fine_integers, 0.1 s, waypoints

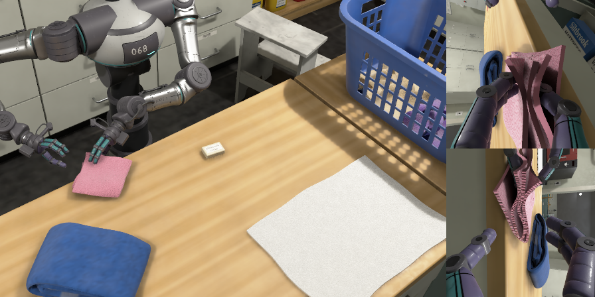R 248 -322 35, 86 46 -23, 23 7 97, 44, tips 0 -28 96, 8 27 97, -8 27 96. L 297 -259 33, 36 -87 -33, -27 24 -93, 5, tips 0 12 98, 8 -2 99, -8 -6 98. Camera 1234 -649 1076, -53 46 -71, 61 79 5
24849,-32230,3451,11086,17588,14221,4373,0,-2778,9599,760,2723,9687,-760,2727,9647,29666,-25869,3336,-6660,23605,-17380,495,0,1228,9755,760,-242,9892,-760,-551,9830

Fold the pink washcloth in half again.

24163,-32421,1779,10056,17443,14607,4405,0,-2801,9635,760,2750,9689,-760,2755,9649,27831,-25744,2992,-5133,23088,-17936,0,0,-782,8727,760,1369,8918,-760,951,9027
